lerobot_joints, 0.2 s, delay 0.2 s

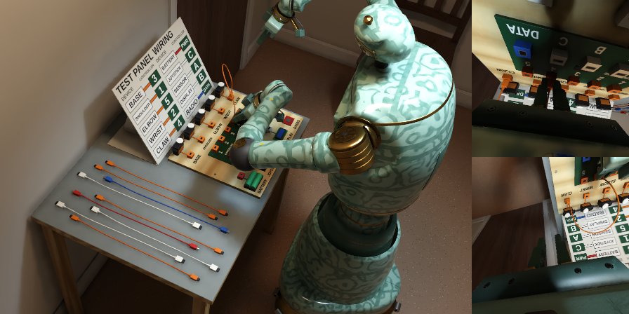R joints 129 54 -111 122 106 -87 97, 521 -229 253, 41 0 -91, 2 100 0, 20. L joints 72 7 -91 99 58 -112 126, 508 -39 50, 60 0 -80, 2 100 1, 12. Torso joints 231. Base. Camera 60 1255 1433, 21 -62 -76, -91 -41 9
{"right_j1.pos": 129.5, "right_j2.pos": 53.5, "right_j3.pos": -111.0, "right_j4.pos": 122.5, "right_j5.pos": 106.1, "right_j6.pos": -87.4, "right_j7.pos": 96.6, "right_grip.pos": 18, "left_j1.pos": 72.0, "left_j2.pos": 7.0, "left_j3.pos": -90.6, "left_j4.pos": 99.2, "left_j5.pos": 58.4, "left_j6.pos": -111.6, "left_j7.pos": 126.5, "left_grip.pos": 11, "t1.pos": 230.7, "forward.pos": 0.0, "left.pos": 0.0, "turn_left.pos": 0.0}

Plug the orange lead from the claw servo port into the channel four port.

{"right_j1.pos": 129.7, "right_j2.pos": 53.6, "right_j3.pos": -110.9, "right_j4.pos": 122.5, "right_j5.pos": 106.2, "right_j6.pos": -87.5, "right_j7.pos": 96.7, "right_grip.pos": 18, "left_j1.pos": 72.0, "left_j2.pos": 7.0, "left_j3.pos": -90.2, "left_j4.pos": 99.4, "left_j5.pos": 59.6, "left_j6.pos": -112.3, "left_j7.pos": 126.5, "left_grip.pos": 24, "t1.pos": 230.3, "forward.pos": 0.0, "left.pos": 0.0, "turn_left.pos": 0.0}
